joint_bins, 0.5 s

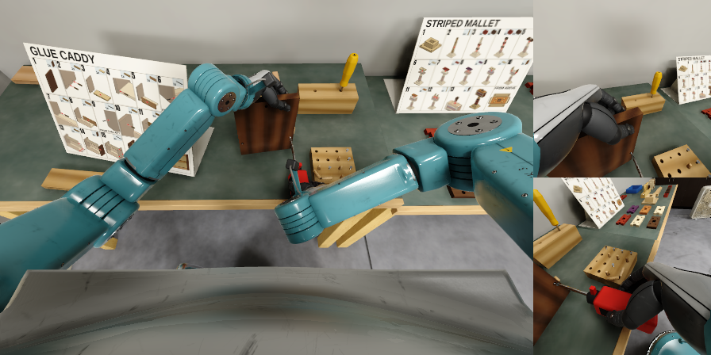R joints 68 18 -117 115 24 -104 -146, 381 -92 862, 62 32 -72, 11 -94 -32, 36, tips 16 19 124, 20 70 125, 4 71 125. L joints 41 11 -44 93 27 -59 66, 543 -47 988, 1 -67 -74, -100 -4 2, 11, tips 17 -36 124, 20 -62 125, 4 -61 125. Torso joints 372. Base. Head 0 62. Camera 111 1 1410, 47 0 -88, 0 -100 0

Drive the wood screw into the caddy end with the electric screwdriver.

127 171 133 150 103 195 145 56 128 128 128 128 128 128 128 128 128 128 128 128 128 128 128 128 0 127 129 129 128 128 128 128 128 128 128 128 128 128 128 128
